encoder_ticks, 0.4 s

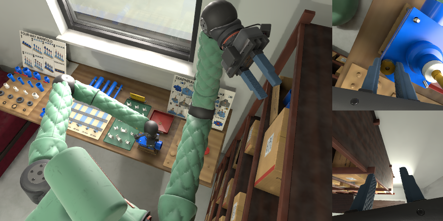R joints 87 -10 -2 105 40 90 73, 423 -305 1091, -63 -76 -13, 4 -19 98, 40. L joints 79 39 -113 118 -113 69 18, 581 99 115, 0 0 -100, 93 38 0, 23. Torso joints 840. Base. Camera 46 -250 1482, 49 23 -84, 44 -90 1
3033,1938,2026,3246,2502,3067,2877,40,2950,2486,761,3393,758,2829,2254,23,840,0,0,2048

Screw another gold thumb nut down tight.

3032,1938,2026,3247,2502,3067,2877,40,3016,2459,679,3392,781,2768,1678,15,841,0,0,2048
